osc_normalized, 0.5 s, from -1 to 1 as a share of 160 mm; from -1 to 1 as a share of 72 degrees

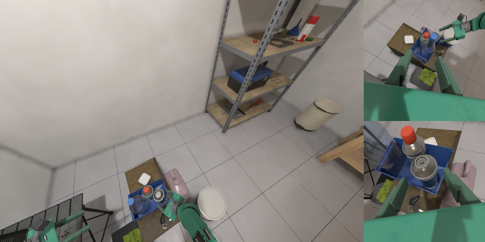R 390 114 173, 38 64 -66, 86 -51 0, 81. L 286 378 424, 52 -49 -70, -68 -73 0, 52. Base. Head 0 50. Camera 277 0 1041, 64 0 -77, 0 -100 0

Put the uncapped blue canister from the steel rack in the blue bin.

[-0.206, -0.361, 0.565, -0.001, 0.000, 0.006, -0.55, 0.000, 0.000, 0.000, 0.000, 0.000, 0.000, -0.01, 0.000, 0.000, 0.000, 0.000, 0.000]
